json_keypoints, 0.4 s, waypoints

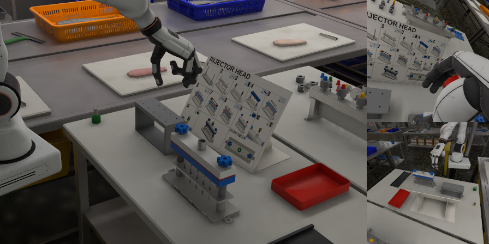R 535 -214 1158, 2 8 -100, 83 -56 -3, 62, tips 21 25 176, 33 108 178, 9 108 178, -14 57 94, -31 55 85. Base. Camera -518 -1332 1811, 62 63 -46, 72 -69 4
{"arm": {"points": [532.5, -223.9, 1278.0, 501.5, -191.2, 1159.5, 569.3, -236.9, 1157.4], "thumb": [21.4, 24.8, 176.2], "index": [33.4, 108.1, 178.2], "middle": [8.5, 107.7, 177.8], "ring": [-14.0, 57.1, 93.6], "little": [-30.6, 55.2, 84.8]}, "base": [0.0, 0.0, 0.000]}

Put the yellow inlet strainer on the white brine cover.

{"arm": {"points": [583.1, -125.8, 1279.8, 543.1, -95.2, 1163.4, 624.3, -104.4, 1161.8], "thumb": [21.3, 24.8, 176.0], "middle": [8.5, 107.5, 177.9], "ring": [-13.8, 57.3, 93.1], "little": [-30.3, 55.1, 85.0]}}
